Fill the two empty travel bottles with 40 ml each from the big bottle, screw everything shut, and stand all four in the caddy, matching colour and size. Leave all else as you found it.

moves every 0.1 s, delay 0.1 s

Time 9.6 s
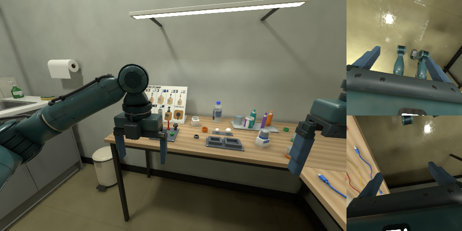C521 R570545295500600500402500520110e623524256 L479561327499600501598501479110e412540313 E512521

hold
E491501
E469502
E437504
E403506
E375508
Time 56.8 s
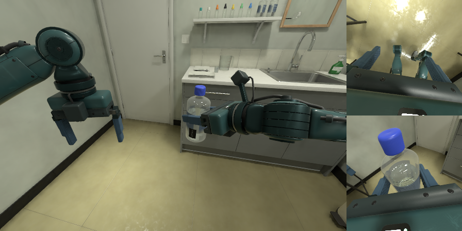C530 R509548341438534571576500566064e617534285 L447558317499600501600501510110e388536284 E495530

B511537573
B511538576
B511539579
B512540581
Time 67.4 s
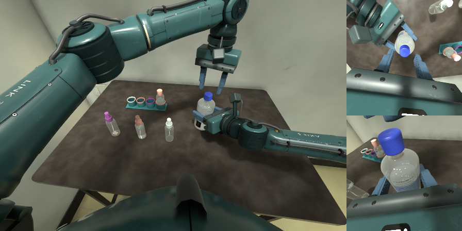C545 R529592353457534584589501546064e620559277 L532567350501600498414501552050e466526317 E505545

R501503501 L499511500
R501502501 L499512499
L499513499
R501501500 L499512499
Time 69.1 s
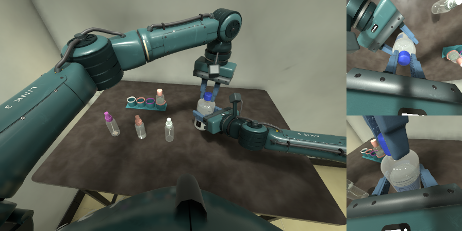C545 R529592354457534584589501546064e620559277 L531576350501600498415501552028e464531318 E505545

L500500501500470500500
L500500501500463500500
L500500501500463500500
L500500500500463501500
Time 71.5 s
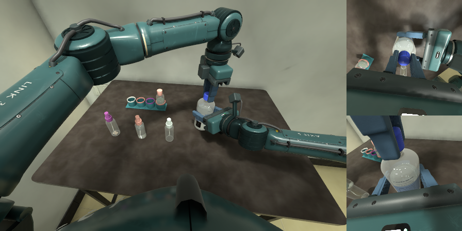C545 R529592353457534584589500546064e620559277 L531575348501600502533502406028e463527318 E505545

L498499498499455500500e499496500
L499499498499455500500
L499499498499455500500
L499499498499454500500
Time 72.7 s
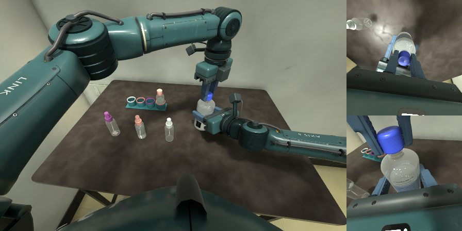C545 R529592353457534584589500546064e620559277 L533575349498600500575501566028e463524317 E505545

L501498498500455500500
L501498499500455499500
L501498499500458499500e501494499
L501498499500473500500
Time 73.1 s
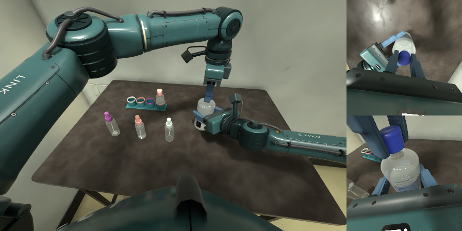C545 R529592353457533584589501546064e620559277 L533575349499600499519501598028e463523317 E505545

L501498499500489500500
hold
hold
L501498499500501500514
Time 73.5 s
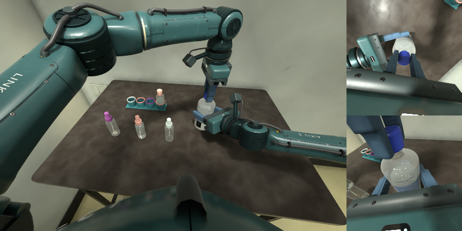C545 R529592353457533584589501546064e620559277 L532575350499600499494501600028e464521316 E505545

L501498499500500500510
hold
hold
L500501501499504500500
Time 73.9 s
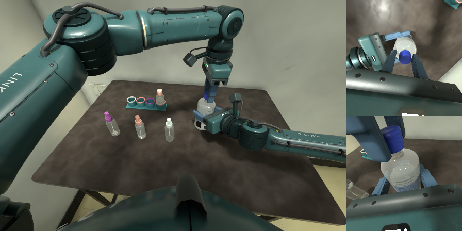C545 R529592353457534584589501546064e620559277 L533574349499600499494501600038e464521316 E505545

L500500501499523500500
L500500500500543500500
L500500500500553500500e499504501
L500500501500555500500
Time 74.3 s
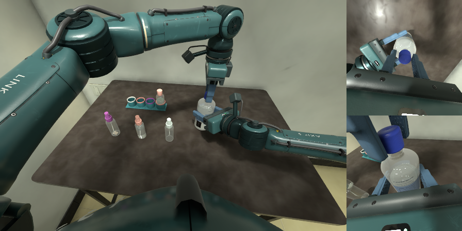C545 R529592353457534584589501546064e620559277 L533574349499600499525501597038e464522317 E505545

L500500501500555500500e501503501
L500501500500555500500
L500501500500555500500
L500501500500555500500e498502500
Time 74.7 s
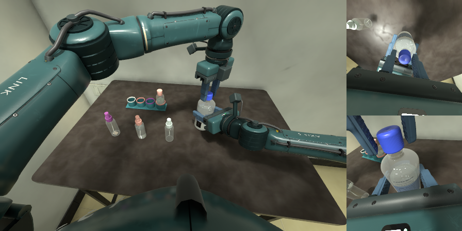C545 R529592353457534584589501546064e620559277 L533574348498600500587501550038e464524317 E505545

L500501500500555500500
L499500500500556500500
L500501500500556500500
L500501500500555500500e499500500
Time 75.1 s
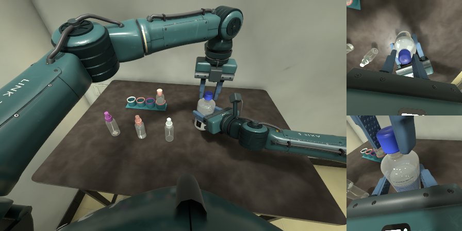C545 R529592353457534584589501546064e620559277 L532574347499600501596501473038e463526318 E505545

L501501500500555500500
L501499500500555500500
L500500500500555500500
L500500500500556500500
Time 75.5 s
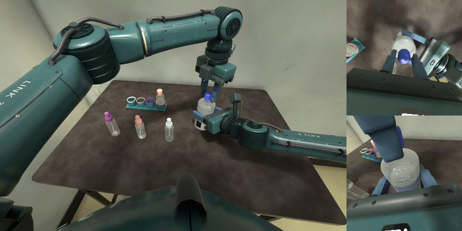C545 R529592353457534584589501546064e620559277 L531575347501600501548501412038e463527318 E505545

L500500500500556500500e500500500
L500501500500555500500
L499501500501555500500
L499501501500555500500
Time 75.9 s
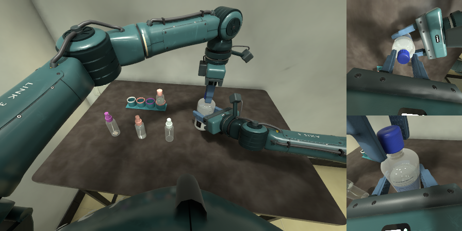C545 R529592353457534584589501546064e620559277 L531575348501600501470501405038e463528318 E505545

L500500501500555500500e501501500
L501500500500555500500
L500501500501556500500
L500501500500556500500e500501500
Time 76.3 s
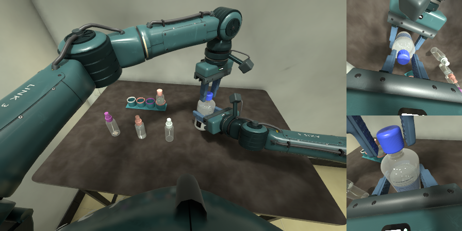C545 R529592353457534584589501546064e620559277 L530575349502600499411501454038e463529318 E505545

L500500500500555500500
L501500500500555500500
L500501500500555500500
L500501500500552500462e500500500
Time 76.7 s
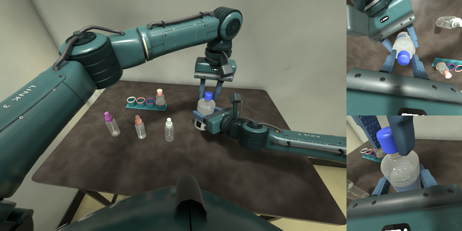C545 R529592353457534584589501546064e620559277 L531575350501600499405501532038e464530318 E505545

L500500500500533500500
L500499500500513500500
hold
hold
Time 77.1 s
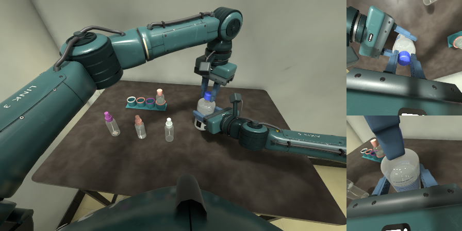C545 R529592353457534584589501546064e620559277 L532575350500600498432501573028e464530318 E505545

hold
hold
L500500500500481500500
L500499500500461500500
